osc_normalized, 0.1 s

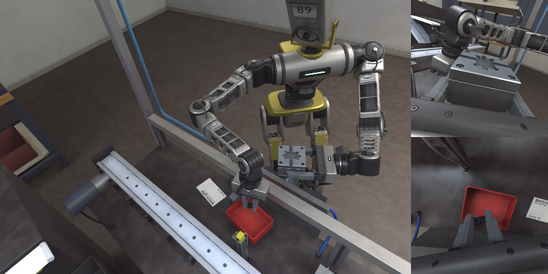R 527 -321 169, 13 -6 -99, -48 -88 -1, 22. L 465 -176 296, -24 -97 -9, -97 24 0, 80. Camera 962 -363 967, -70 -9 -71, 4 99 -16

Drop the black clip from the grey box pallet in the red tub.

[-0.008, -0.003, -0.120, 0.012, 0.038, -0.006, 0.69, 0.000, 0.000, 0.000, 0.000, 0.000, 0.000, -0.27]
